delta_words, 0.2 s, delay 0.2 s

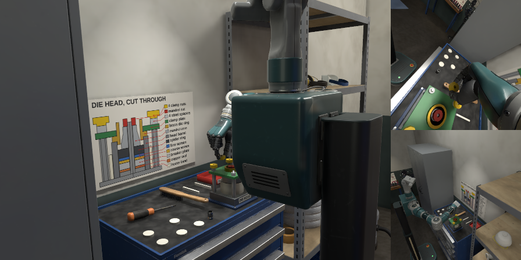R 90 292 1164, -1 100 1, -71 0 -71, 11, tips 15 29 124, 15 66 125, 7 45 63, -10 43 56, -22 42 51. Base. Camera 496, -1 16 99, 100 4 0

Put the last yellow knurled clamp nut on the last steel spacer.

R right 42 down 30 near 14 ccw 10 close 11t501520493i503480494m500500500r500500500l500500500 B500500500
